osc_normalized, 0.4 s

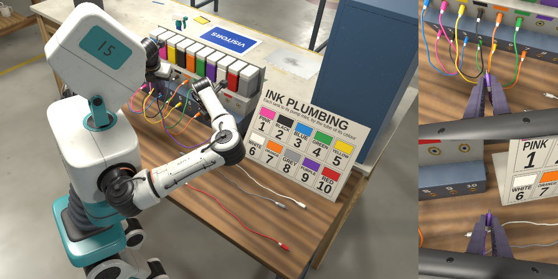R 519 -1 128, 37 3 -93, 9 -100 0, 13. L 374 246 210, 26 27 -93, 71 -71 0, 13. Base. Camera -88 -870 1071, 39 62 -69, 86 -51 3

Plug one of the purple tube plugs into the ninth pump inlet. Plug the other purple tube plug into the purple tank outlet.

[0.014, 0.397, -0.257, -0.001, 0.007, 0.328, 1.00, -0.107, 0.178, 0.000, -0.009, 0.005, -0.300, 1.00, 0.000, 0.000, 0.000]
